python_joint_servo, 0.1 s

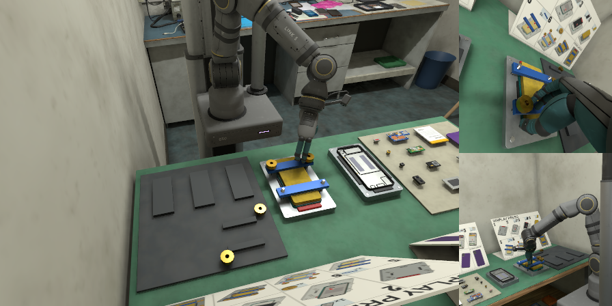R joints 8 11 43 116 -54 58 105, 441 131 858, 0 0 -100, 77 -64 0, 29, tips 14 20 105, 18 62 106, 4 61 105. Torso joints 419. Base. Camera 921 -167 1337, -74 14 -66, 22 97 -4
arm.servo_j([0.132, 0.191, 0.755, 2.033, -0.941, 1.004, 1.841])
arm.gripper.move(0.029)
arm.move_thumb(0.014, 0.020, 0.105)
arm.move_index(0.018, 0.062, 0.106)
arm.move_middle(0.004, 0.061, 0.105)
torso.move(0.419)
base.move(0.000, 0.000, 0.000)

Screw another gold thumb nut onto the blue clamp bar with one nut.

arm.servo_j([0.128, 0.223, 0.746, 2.003, -0.956, 1.016, 1.837])
arm.gripper.move(0.032)
arm.move_thumb(0.013, 0.017, 0.105)
arm.move_index(0.018, 0.062, 0.105)
arm.move_middle(0.003, 0.060, 0.105)
